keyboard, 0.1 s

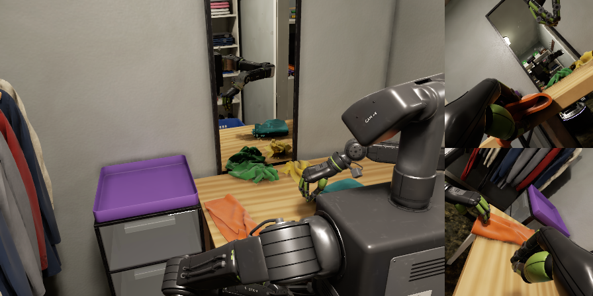R 257 628 988, -17 98 10, -98 -17 4, 0, tips 14 43 123, 21 51 126, 4 49 124, -13 51 122, -28 53 109. L 85 770 886, -17 53 83, 10 85 -52, 16, tips 16 -31 125, 21 -62 126, 4 -61 126, -12 -62 122, -27 -64 109. Base. Camera 1580, -2 40 92, 100 6 0

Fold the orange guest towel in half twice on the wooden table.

L> x11 thumb 0 -1 0 ring 0 2 0
